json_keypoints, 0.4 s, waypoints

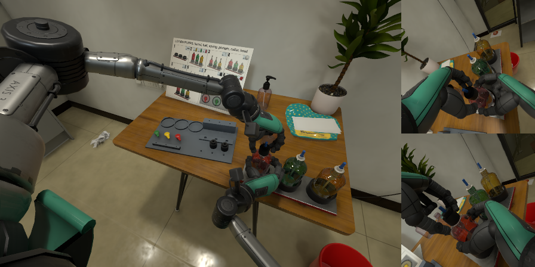R 502 38 838, 93 27 -25, 28 -96 0, 55, tips 15 9 125, 23 77 126, 6 79 125, -10 43 55, -22 42 50. L 504 46 893, 0 -1 -100, -55 84 -1, 39, tips 15 -20 125, 24 -74 126, 6 -74 125, -10 -41 66, -21 -39 59. Base. Head 27 39. Camera 128 39 1304, 61 35 -71, 45 -89 -5
{"right": {"points": [390.8, 5.3, 868.7, 491.6, 73.8, 838.3, 512.6, 2.3, 838.2], "thumb": [15.1, 8.6, 124.7], "index": [23.4, 77.5, 125.6], "middle": [6.0, 78.7, 124.9], "ring": [-10.2, 43.5, 55.5], "little": [-22.0, 41.7, 50.5]}, "left": {"points": [504.4, 47.4, 1013.4, 488.0, 71.0, 893.2, 520.5, 21.2, 893.7], "thumb": [15.3, -19.7, 124.7], "index": [24.3, -74.1, 125.7], "middle": [6.3, -74.1, 125.2], "ring": [-10.2, -40.7, 66.0], "little": [-21.2, -39.3, 59.4]}, "base": [0.0, 0.0, 0.000], "head": [0.470, 0.679]}

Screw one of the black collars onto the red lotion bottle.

{"right": {"points": [390.6, 5.2, 868.8, 493.5, 66.4, 838.3, 510.3, 9.4, 838.2], "thumb": [14.3, 23.6, 123.7], "index": [22.2, 71.1, 125.1], "middle": [5.8, 72.2, 123.2], "ring": [-10.3, 43.7, 55.3], "little": [-21.2, 40.9, 51.1]}, "left": {"points": [503.0, 45.9, 1013.3, 474.7, 57.0, 893.5, 529.6, 33.6, 893.2], "thumb": [15.4, -19.6, 124.7], "middle": [6.3, -74.0, 124.5], "ring": [-10.3, -40.6, 66.1], "little": [-21.6, -39.3, 58.8]}, "base": [0.0, -0.1, 0.000]}
